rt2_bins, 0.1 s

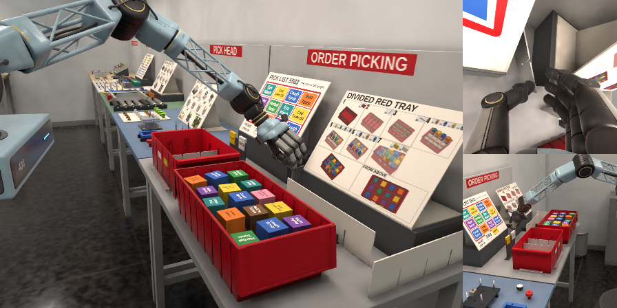R 911 285 117, 56 -37 -74, 15 -83 53, 18, tips 0 -22 175, 30 20 178, 0 20 178, -30 19 178. Base. Camera 380 -726 508, 27 91 -31, 96 -28 2

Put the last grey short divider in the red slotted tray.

0 129 128 126 127 128 128 224 128 128 128 128 128 128 128 128 128 128 128 128 128 128 128
